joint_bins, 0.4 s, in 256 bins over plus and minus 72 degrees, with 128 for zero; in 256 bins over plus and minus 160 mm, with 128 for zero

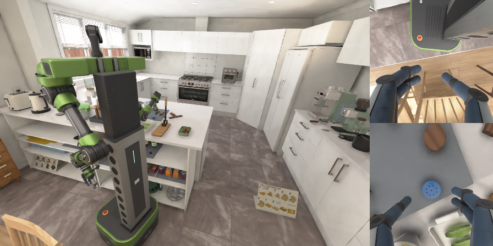R joints 78 18 98 39 -100 118, 247 -694 978, 0 -1 -100, -100 7 0, 79, tips 0 -49 145, 12 48 147, -12 47 147. L joints -5 -51 116 3 -105 5, 36 218 762, 0 0 -100, -100 0 0, 40, tips 0 29 145, 12 -28 146, -12 -28 146. Torso joints 688. Base. Camera -915 584 1675, 44 -78 -44, -86 -51 4

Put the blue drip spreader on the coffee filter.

127 125 122 127 135 124 161 128 128 128 128 128 128 128 128 128 128 128 128 128 128 128 81 128 128 128 128 128 128 128 128 128 128 128 128 128
